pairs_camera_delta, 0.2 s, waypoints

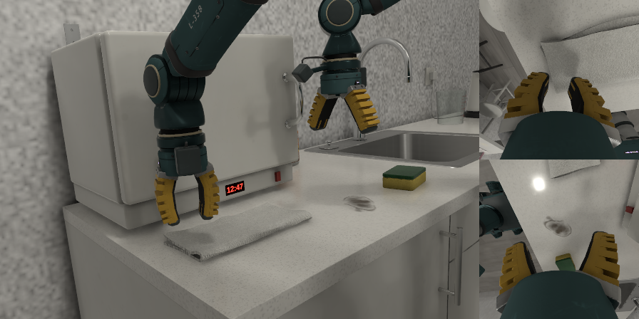R 185 -57 714, 7 98 19, -61 -11 78, 78. L -76 79 590, 8 98 19, 95 -13 27, 33. Camera 244, -7 -98 -19

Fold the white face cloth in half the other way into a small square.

R: position x=+28 y=-11 z=+15 rotation rx=+0.1 ry=+0.0 rz=+0.2 grip=+9 | L: position x=+1 y=+12 z=+2 rotation rx=-1.2 ry=-15.9 rz=-3.1 grip=-2
